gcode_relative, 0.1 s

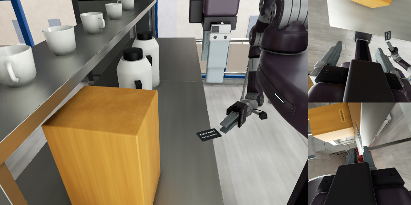R 198 -174 14, 67 73 -16, -10 -13 -99, 22. L 320 133 394, 0 0 -100, 0 -100 0, 94. Camera 376 530 546, 12 -85 -52, -99 -12 -4

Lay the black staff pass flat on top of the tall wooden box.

T1 G91 G1 X8.7 Y3.7 Z-2.9 A2.5 B-2.4 C-0.5 S22.3
T2 G91 G1 X0.8 Y0.0 Z-0.2
